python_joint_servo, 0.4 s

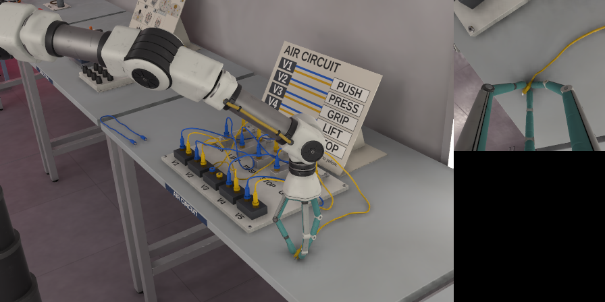R joints 42 88 -103 43 -46 55 -152, 173 -834 6, -13 -1 -99, 5 -100 0, 14, tips 0 -15 200, 10 5 199, -11 7 200. Torso joints 518. Base. Camera -893 -1239 902, 77 42 -48, 44 -90 -7
arm.servo_j([0.727, 1.544, -1.798, 0.756, -0.800, 0.955, -2.656])
arm.gripper.move(0.014)
arm.move_thumb(0.000, -0.015, 0.200)
arm.move_index(0.010, 0.005, 0.199)
arm.move_middle(-0.011, 0.007, 0.200)
torso.move(0.518)
base.move(0.000, 0.000, 0.000)

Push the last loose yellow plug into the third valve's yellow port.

arm.servo_j([0.720, 1.533, -1.804, 0.745, -0.791, 0.954, -2.661])
arm.gripper.move(0.029)
arm.move_thumb(0.000, 0.015, 0.187)
arm.move_index(-0.023, -0.014, 0.181)
arm.move_middle(0.023, -0.014, 0.182)
